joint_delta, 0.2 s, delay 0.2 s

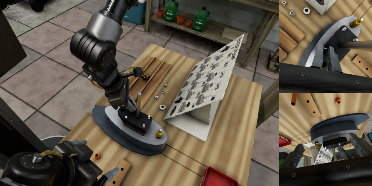R joints 62 22 -59 117 -83 -23 97, 466 -7 992, 17 56 -81, -96 29 0, 110. L joints 103 17 -126 128 -73 -29 39, 479 212 947, 41 15 -90, 34 -94 0, 12. Torso joints 787. Base. Camera 602 -128 1468, -18 61 -77, 94 34 5

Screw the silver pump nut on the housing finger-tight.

R495501499497504497492500 L486574511518566444257488 T504 B500500500
